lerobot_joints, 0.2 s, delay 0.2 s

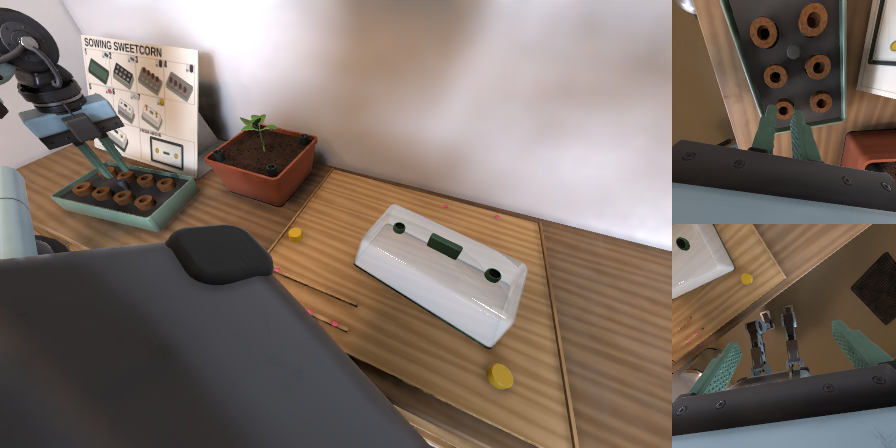R joints 137 32 -59 120 -56 115 -81, 339 -137 271, 0 0 -100, 0 -100 0, 110. L joints 114 130 -72 108 -82 99 -106, 162 660 125, 0 1 -100, 100 8 0, 18. Torso joints 329. Base. Head 46 48. Camera 194 57 409, 47 48 -74, 72 -70 0
{"right_j1.pos": 137.3, "right_j2.pos": 32.2, "right_j3.pos": -58.7, "right_j4.pos": 120.2, "right_j5.pos": -56.4, "right_j6.pos": 115.3, "right_j7.pos": -80.7, "right_grip.pos": 100, "left_j1.pos": 113.8, "left_j2.pos": 129.8, "left_j3.pos": -71.9, "left_j4.pos": 108.0, "left_j5.pos": -81.7, "left_j6.pos": 99.3, "left_j7.pos": -105.5, "left_grip.pos": 17, "t1.pos": 329.4, "forward.pos": 0.0, "left.pos": 0.0, "turn_left.pos": 0.0, "pan.pos": 45.7, "tilt.pos": 47.6}

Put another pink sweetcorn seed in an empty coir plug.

{"right_j1.pos": 137.4, "right_j2.pos": 32.2, "right_j3.pos": -58.7, "right_j4.pos": 120.1, "right_j5.pos": -56.3, "right_j6.pos": 115.3, "right_j7.pos": -80.6, "right_grip.pos": 100, "left_j1.pos": 110.0, "left_j2.pos": 126.0, "left_j3.pos": -66.7, "left_j4.pos": 120.1, "left_j5.pos": -77.0, "left_j6.pos": 97.6, "left_j7.pos": -104.6, "left_grip.pos": 22, "t1.pos": 329.0, "forward.pos": 0.0, "left.pos": 0.0, "turn_left.pos": 0.0, "pan.pos": 45.7, "tilt.pos": 47.6}
